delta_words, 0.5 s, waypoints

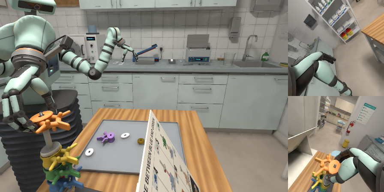R -205 163 287, 39 91 -13, -32 1 -95, 39, tips 13 13 104, 17 63 105, 3 64 105. L -101 196 1156, 0 100 0, -98 0 -19, 81, tips 13 10 103, 18 -89 104, 3 -90 105. Base. Camera 1305, 0 37 93, 100 1 0

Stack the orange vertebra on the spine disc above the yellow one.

R down 14 tipaway 0 close 15t501515498i500491498m500495499 L down 1 B500500500
